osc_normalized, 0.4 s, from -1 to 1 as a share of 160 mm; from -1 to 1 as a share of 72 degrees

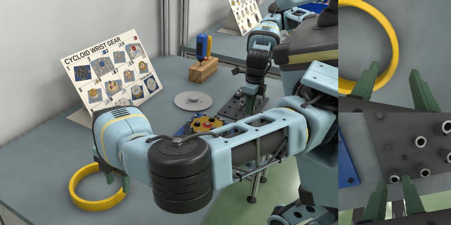R 296 -154 57, 0 0 -100, 0 -100 0, 24. L 458 431 67, 0 0 -100, -100 0 0, 47. Base. Camera 12 855 688, 46 -70 -54, -84 -54 0

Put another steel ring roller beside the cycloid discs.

[0.010, -0.006, -0.073, 0.000, 0.000, 0.000, 0.57, 0.000, 0.000, 0.000, 0.000, 0.000, 0.000, 0.14, 0.000, 0.000, 0.000]
